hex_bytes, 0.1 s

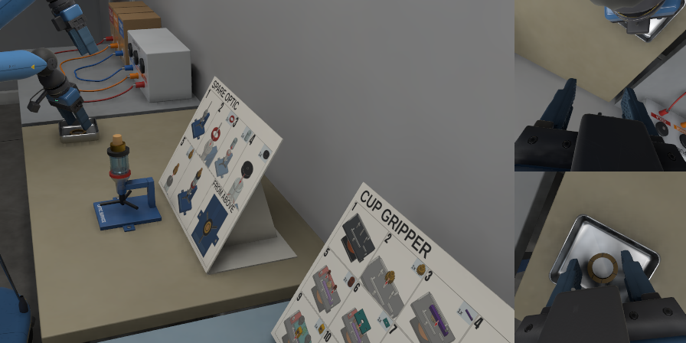R -513 663 1736, 24 90 36, 83 1 -56, 56. L -465 448 1741, 42 91 1, -54 24 81, 64. Base. Camera 702, 1 42 91, 100 -2 0

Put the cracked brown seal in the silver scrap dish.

80082D7327E87FC81425380080080080080080051E800800800
